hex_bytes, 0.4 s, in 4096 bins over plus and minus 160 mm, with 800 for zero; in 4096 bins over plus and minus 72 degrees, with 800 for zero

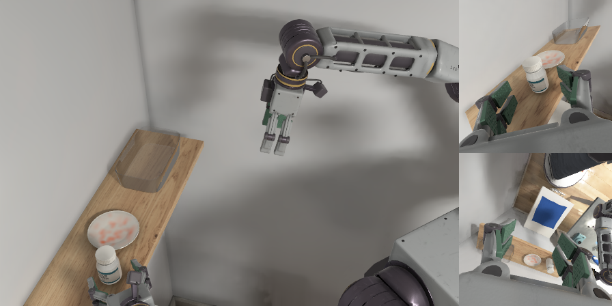R 93 762 905, -17 99 2, -9 0 -100, 80. L -250 983 683, -45 36 82, 88 0 48, 85. Camera 1054, 0 67 74, 100 0 0

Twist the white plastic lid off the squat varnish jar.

73383388B7FD7CB99E5257FD7F97FF8008008003D3
